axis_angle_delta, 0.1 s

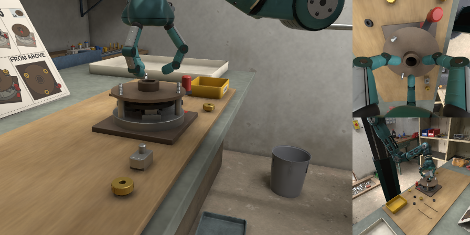R 427 252 121, 0 0 -100, -96 28 0, 50, tips 0 -33 138, 29 17 139, -29 17 138. Base. Camera 21 681 237, 58 -74 -34, -78 -62 2

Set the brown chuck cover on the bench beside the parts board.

position: 0.0 0.0 -0.3; rotation: 0.46 0.16 -0.87 0.1; gripper: 5.0; thumb: 0.0 0.0 0.0; index: 0.0 0.0 0.0; middle: 0.0 0.0 0.0
base: 0.0 0.0 0.0
